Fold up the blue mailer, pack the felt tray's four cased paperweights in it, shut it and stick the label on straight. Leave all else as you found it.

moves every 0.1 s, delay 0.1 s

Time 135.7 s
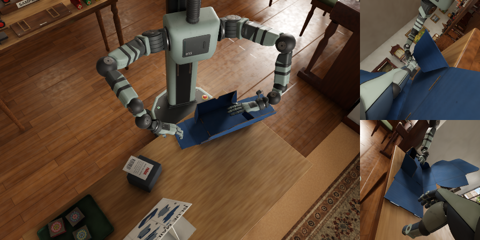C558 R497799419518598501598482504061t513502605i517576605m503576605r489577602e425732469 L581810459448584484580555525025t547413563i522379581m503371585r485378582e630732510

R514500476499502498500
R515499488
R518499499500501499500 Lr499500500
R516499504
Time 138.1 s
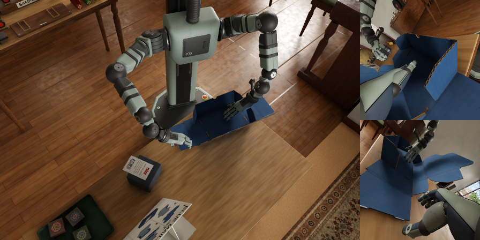C558 R507799409521598500598479499061t513502605i517576605m503576605r489577602e435733462 L582804459514599505592485535025t547413562i522379581m503371585r486378582e597698504

L496498499504499489500
L498501500503500492500
L499505500502500496500
L500510501
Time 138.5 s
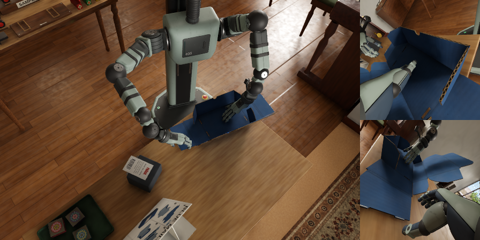C558 R507799409521598500598479499061t513502605i517576605m503576605r489577602e435733462 L581804458528595511589470535025t547413562i522379581m503371585r486378582e586695503

L500509501
L500506502m500501502
Lm500501502
L500504501501500498500m500503504
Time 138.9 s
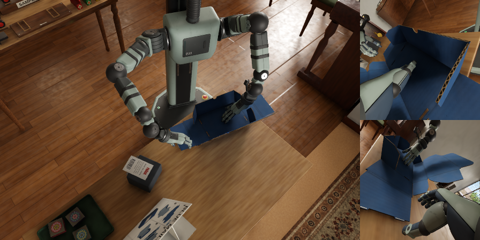C558 R507799409521598500598479499061t513502605i517576605m503576605r489577602e436733462 L581806459527596510589471535026t547413562i522379581m503368582r486378582e587697501

Lm500505506
L500503502
R505500497499500502500 Lm500506507
R515501490499499505500
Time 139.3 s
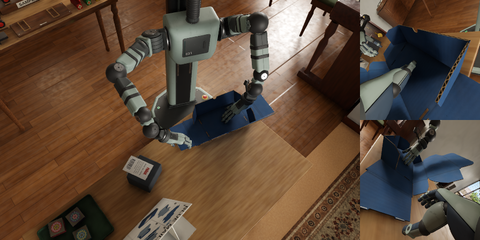C558 R507799409521598500598479499061t513502605i517576605m503576605r489577602e436733462 L581806458527596510589472536026t547413562i522379581m504368582r486378582e587697501

R523501487500498506500 Lm500506507
R526501488500498507500 Lm500507508
R527501491500498507500
R529501494500499506500
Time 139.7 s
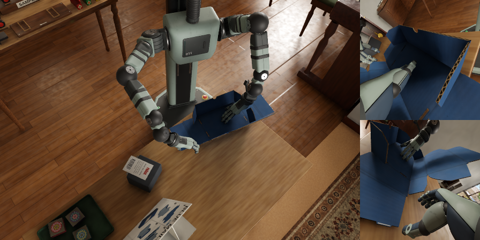C558 R516800403512599500599488502061t513502605i517576605m503576605r489577602e448732457 L581806458526596509589472536026t547413562i522379581m504368582r486378582e587697501

R527501496499500505500 Lm499508509
R523501499499500505500
R515501504 Lm499509510
R504500511e495502500 Lm499510510
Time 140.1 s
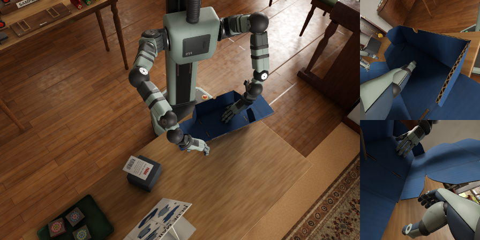C558 R527801402504600500600496503061t513502605i517576605m503576605r489577602e461731454 L581806458526596509589472536026t547413562i522379581m504369583r486378582e587697501

R496499516 Lm499510511
R494499518500500499500 Lm499510511
R495499518500500497500 Lm500510511
R496499519500499496500 Lm500511511
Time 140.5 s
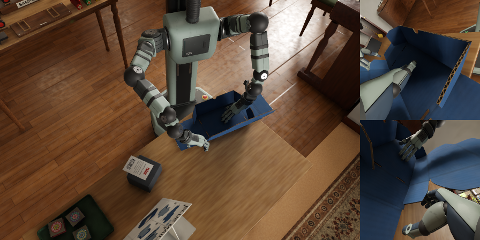C558 R526801408505600500600495503061t513502605i517576605m503576605r489577602e456730455 L581806458526596509589472535025t547413562i522379581m503370584r486378582e587697501

R497498519500498494500
R498497519501497493500i501501500
R500498519501496493500 Lm500511511
R502499520501494492500
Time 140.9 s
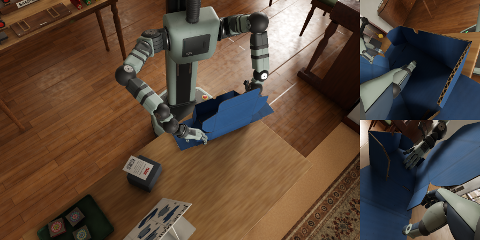C558 R525800416514599501599486506062t513502605i517576605m503576605r489577602e447731457 L580805458526596509589473535025t547413562i522379581m504370585r486378582e587697501

R505499520501493492500
R508499519501493493500 Lm500511511
R510500518501492494500
R512501516500491496500
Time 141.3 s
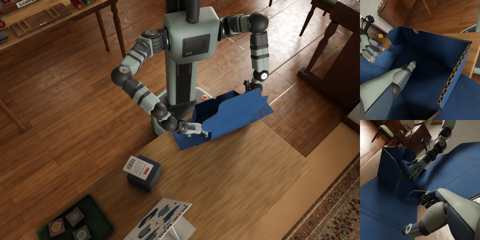C558 R527800424525597504596475515061t513502605i517576605m503576605r489577602e442734459 L580805458526596509589473536025t547413562i522379581m504371585r486378582e587697501

R515501515500492499500 Lm500512511
R516500515500493501500
R517500513499494502500m501502500
R517501510499495504500
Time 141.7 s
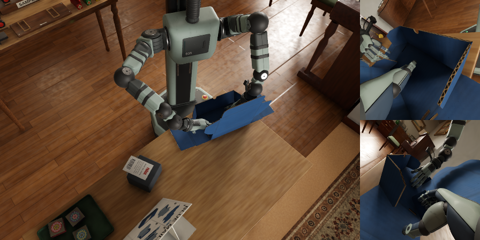C558 R533800431526596507593473526062t513502605i518577605m503576605r489575602e445735457 L580805458526596509589473536025t547413562i522379581m504371585r486378582e587697501

R516502506499498504500e518500495
R516502503499499504500r500502500 Le498503497
R514501500499500504500 Lm500512512
R512500498498500504500
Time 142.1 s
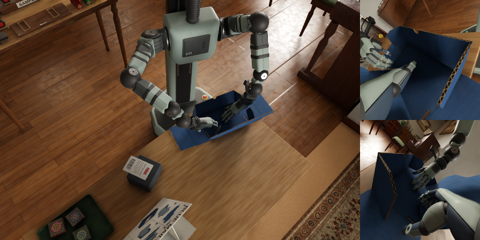C558 R540801433520598507593479530062t513502605i518577605m504577605r490576602e452734455 L580805458526596509589473535025t547413562i522379581m504371585r486378582e587697502

R507500498r500502499
hold
hold
hold
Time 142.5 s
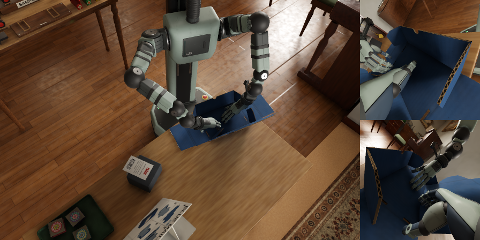C558 R542801432517598505594482530062t513502605i518577605m504577605r490577602e456732455 L580805458526596509589473535025t547413562i522379581m504371585r486378582e588697502

R492501506
R484502511
R478501508r499501501
R476500502500500501500
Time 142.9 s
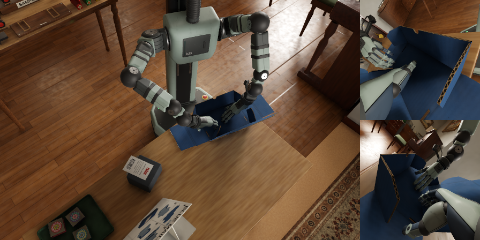C558 R537802435517598505594482530062t513502605i518577605m504577605r490578601e452732456 L580805458526596509589473535025t547413562i522379581m504371585r486378582e588697502

R477499495500499501500
R478499490500497502500r500499500
R477497488500496502500e495499502
R476496489499495502500
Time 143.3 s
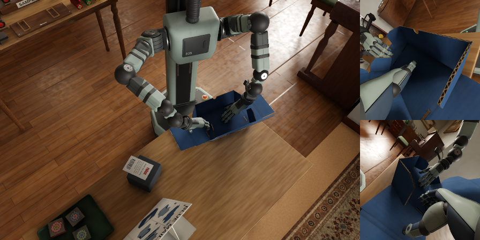C558 R527802432515599505593484532062t513502605i518577605m504577605r489578602e446730458 L580805458526596509589473535025t547413562i522379581m504371586r486378582e588697502

R475497491499495501500
R476496494500495501500
R477496503500493501500r500499500 Lm500512511
R479497512500492501500
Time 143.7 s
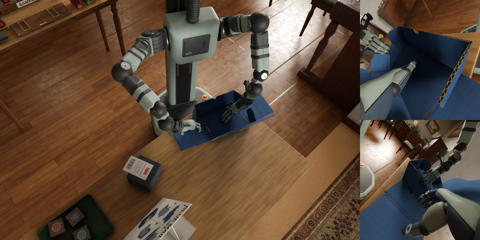C558 R516800428514599506591485539062t513502605i518577605m504577605r489578602e443729459 L580805458526596509589473535025t547413562i522379581m504371586r486378582e588697502

R481499520500493501500
R485500524500494500500
R492500524501495499500
R497500521501496498500
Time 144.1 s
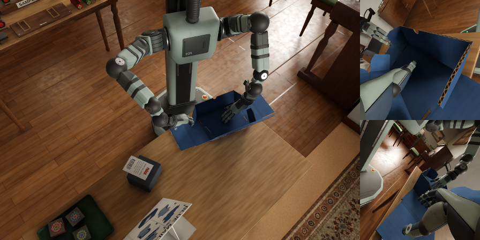C558 R508800437513599507586485549062t513502605i518577605m504577605r489577602e437726463 L580805458526596509589473535024t547413562i522379581m503371586r486378582e588697502

R501500518501498498500
R504500515501499499500
R510500511502500498500
R515500507503502496500
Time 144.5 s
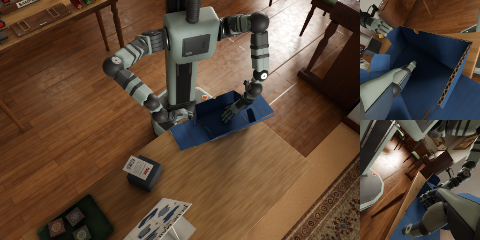C558 R509800444515598509584482551062t513502605i518577605m504577605r489577602e434726465 L580805458526596509589473535024t547413562i522379581m503371586r486378582e588697502

R518500505503503495500
R518500503503503495500
R519499501502503496500
R520499500501504498500e506510494 Lm501511510
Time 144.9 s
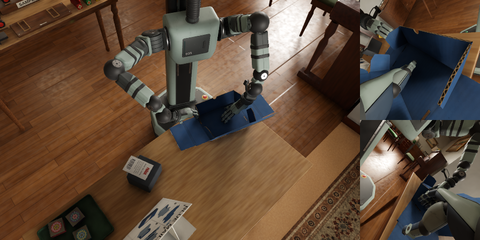C558 R516800446523597512585474546062t513502605i518577605m504576606r489577602e434730464 L580805458526596509589473535024t547413562i522379581m504371586r486378582e588697502

R522498501501504499500m499500500
R522499502500504500500
R522500505499502502500
R520500508498501503500
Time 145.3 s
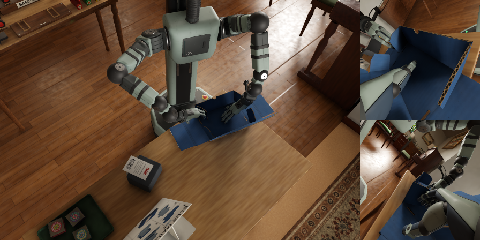C558 R526800446524596512587473541061t513502605i518576605m503576606r489577602e437732461 L580805458526596509589473536024t547413562i522379581m504371585r486378582e588696502

R516501512497500504500i499501500
R512502514498500504500 Lm500512511
R507502514498500504500
R503501511498500504500
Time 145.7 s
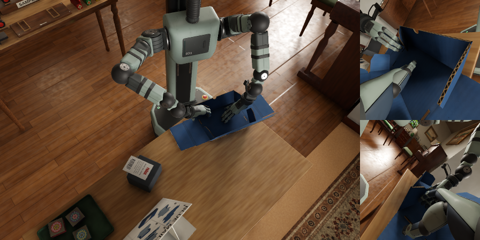C558 R532800451519598509588479542061t513502605i517576606m503576606r489577602e443731459 L580805458526596509589473536025t547413562i522379581m504371585r486378582e588696502

R502501507
R501500503i501502500
Lm500512512
hold
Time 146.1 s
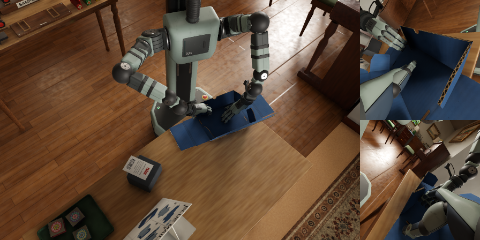C558 R532801453516598507589483542062t513502605i517576606m503576606r489577602e444729459 L580805458526596509589473535024t547413562i522379581m504371586r486378582e588696502

Lm500512511
Ri501501499 Lm500512511
R497499496
R486497485
R474494478
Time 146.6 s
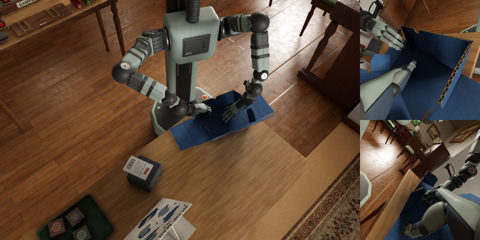C558 R531801452516598507589482542062t513502605i518577605m503576606r489577602e443729459 L580805458526596509589473535024t547413562i522379581m504371586r486378582e588696502

R465493482i500499500
R467488489500502501500
R483476493499506502500i499499501
R498467496499510503500e489490510
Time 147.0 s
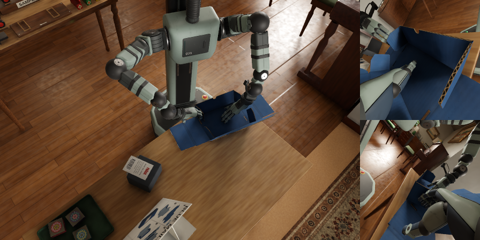C558 R518797444516598507590483541062t513502605i518577605m503576606r489577602e435727464 L580805458526596509589473535024t547413562i522379581m504371586r486378582e588696502

R505468498499513503500
R507475499500514502500 Lm501511511
R510483501500516502500
R513489504500517502500
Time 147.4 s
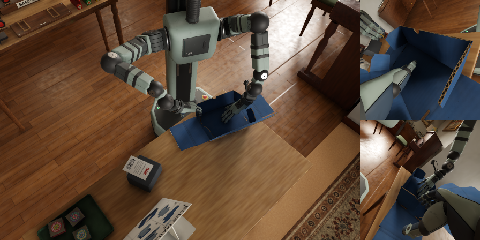C558 R518784443514599503596486524062t513502605i517576606m503576606r489577602e431723468 L580805458526596509589473536025t547413562i522379581m504371586r486378582e588697502

R517492506500517502500
R521494508500517502500
R524495510500518502500 Lm500511510
R524495510500518502500
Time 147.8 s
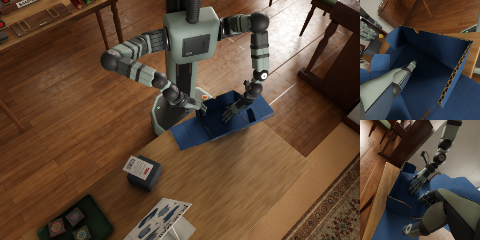C558 R525781445511599501599489499062t513502605i517576606m503576606r489577602e433720468 L580805458526596509589473536025t547413562i522379581m504371586r486378582e588697502

R524496510500518502500
R523498511499518502500
R520500511499519501500
R518499513499519499500e526488495
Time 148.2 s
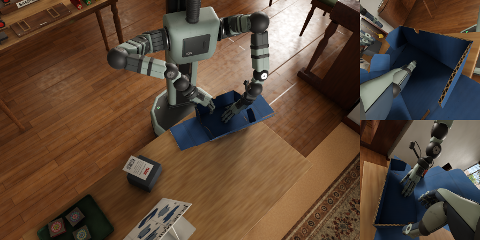C558 R535780449507600498596492472062t513502605i517576606m503576606r489577602e442714466 L580805458526596509589473536025t547413562i522379581m504371586r486378582e588697502

R517500518499519498500
R515502522498519498500
R514503525498519498500
R513503526498518498500
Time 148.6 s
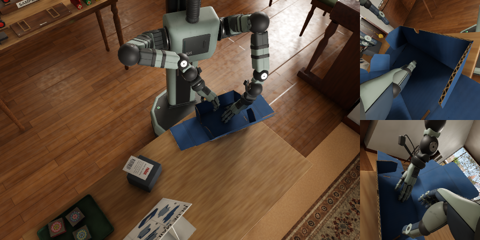C558 R542780456508599493584490446062t513502605i517576606m503576606r489577602e455707465 L580805458526596509589473535025t547413562i522379581m504371585r486378582e588696502

R510505525499518498500 Lm500511511
R507505522499518498500
R506506517498517498500
R504507512498516498500
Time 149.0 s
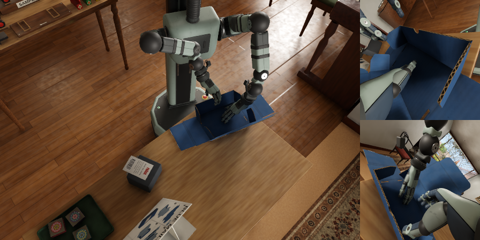C558 R547782466509599489566486426062t513502605i517576606m503576606r489577602e478696471 L581805458526596509589473535025t547413562i522379581m504371585r486378582e588697502

R502509506499513498500e537499515
R500514503498510498500
R499522501498507498500
R499526501498505499500
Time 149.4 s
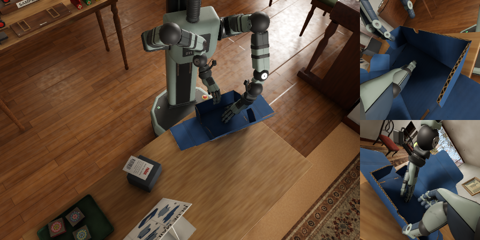C558 R548786469509598484550482415062t513502605i517576606m503576606r489577602e496694479 L581805458526596509589473535025t547413562i522379581m503370585r486378582e588697501

R500524501499503499500
R499519501499502499500
R499510501
hold
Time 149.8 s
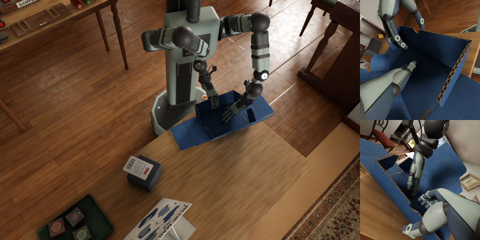C558 R548796469509598482545479413062t513502605i517576606m503576606r489577602e509700481 L581805458526596509589473535025t547413562i522379581m504371585r486378582e588697501

Lm500512512
hold
Lm501512511
Lm501511511
R499500500 Lm501512511
Lm501513511
Lm500513511
hold
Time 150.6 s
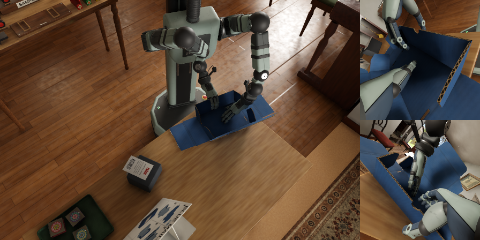C558 R548797469510598481545479413062t513502605i517576606m503576606r489577602e509700481 L581805458526596509589473536025t547413562i522379581m504371585r486378582e588697501

Lm500514512
Rm500499500r500499500
Rt500504500i500497500m500496500r500496500
Rm500495500r500495500
Rt500504500i500496500m500495500r500495500
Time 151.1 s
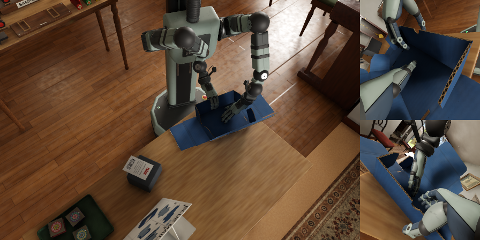C558 R548797469510598481545479413058t513504605i517575606m503574606r489574602e509700481 L580805458526596509589473535024t547413562i522379581m504372585r486378582e588697501

Rt500504500i500497500m500495500r500495500 Lm501513512
Rt500504500i500496500m500495500r500495500
Rt500504500i500496500m500495500r500495500
Rt500504500i500496500m500495500r500495500 Lm501513513
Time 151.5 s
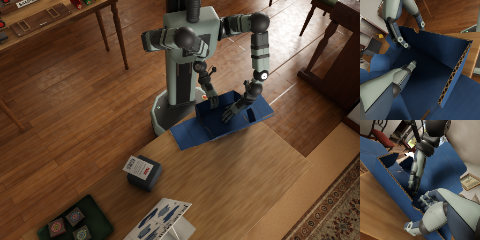C558 R548797469510598481545479413048t513508605i517571606m503568606r489568602e509700481 L580805458526596509589473535024t547413562i522379581m504372585r486378582e588697501

Rt500504500i500496500m500494500r500495500
Rt500504500i500495500m500494500r500495500
Rt500504500i500495500m500494500r500495500 Lm500512512
Rt500504500i500495500m500494500r500495500
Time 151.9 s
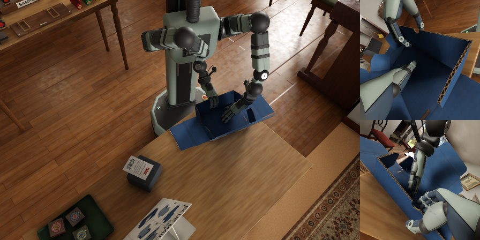C558 R548797469510598481545479413037t513513605i517565606m503561606r489562602e509700481 L581805458526596509589473536025t547413562i522379581m504371586r486378582e588696501

Rt500505500i500494500m500494500r500495500 Lm500512511
Rt500505500i501494500m500494500r500495500 Lm500513512
R499499500t500505500i501494500m500494500r500495500
Rt500505500i500494500m500494500r500495500 Lm500512511
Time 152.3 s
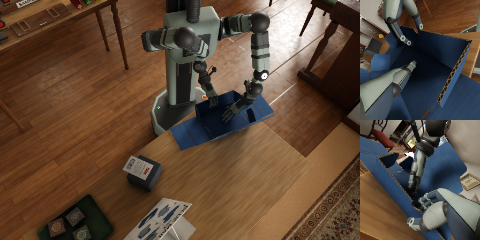C558 R548797469510598481545479413025t513518605i518558606m503553606r489556602e509700481 L581805458526596509589473536025t547413562i522379581m504371586r486378582e588696501

Rt500505500i500494500m500494500r500495500
Rt500506500i500494500m500494500r500494500
Rt500506500i500493500m500494500r500494500
Rt499506500i500493500m500495500r500494500
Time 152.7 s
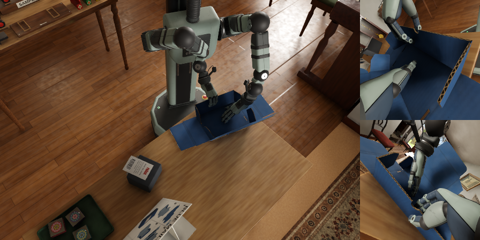C558 R547797469510598481545479413011t513525605i518551606m503546606r489549602e509700481 L581805458526596509589473535025t547413562i522379581m504371586r486378582e588696501

Rt499506499i500493499m500497499r500494500
Rt500506499i500494499
Rt500506499i500496499m500497499r500496500
Rt502520492i499489495m501492496r500495500
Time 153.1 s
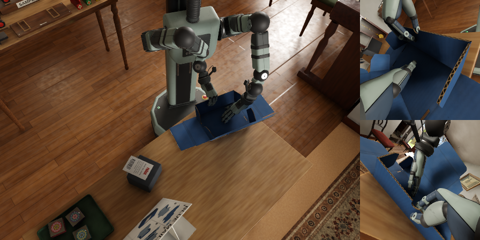C558 R547797469510598481545479413001t513530605i518543605m503543606r489543603e509700481 L581805458526596509589473535025t547413562i522379581m504371586r486378582e588697501

Rt505532482i498482490m501488493
Rt506537477i498480488m502487492r502492496 Lm501512511
Rt506537477i497480488m501486492r503491495
hold
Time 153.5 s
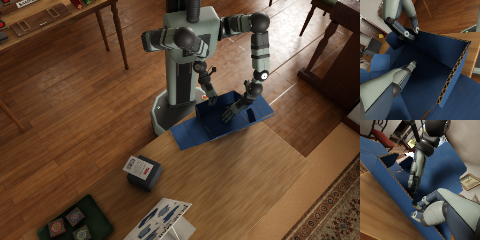C558 R547797469510598481545479413000t513532604i517541604m503541605r489540603e509700481 L581805458526596509590473535025t547413562i522379581m504371585r486378582e588696501

Rr502492496
R500500501r501493496
R500501501
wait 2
R500502500 L502487504502498497500
R501503500 L503469506501497499500
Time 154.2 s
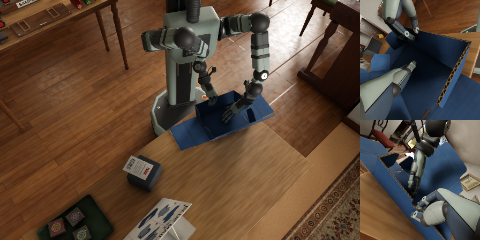C558 R548797469510598481545479413000t513531604i518541604m503541605r489540603e509700481 L581805458526596509589473536024t547413562i522379581m504372587r486378582e588696501

L512459509499498502500m500503503
L523460511498499506500m499494495
L530469513497500509500m499492493
R500503500 L534479515496500510500m500492493
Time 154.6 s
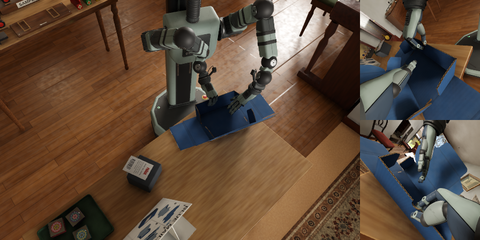C558 R548797469510598481545479413000t513531604i518541604m503541605r489540602e509701481 L588789462520598508590479539021t547413562i522379581m504378593r486378582e592688512

L536489518495499512500m500495494
L537495520494498514500
L539497522493498515500
L540498523493498515500
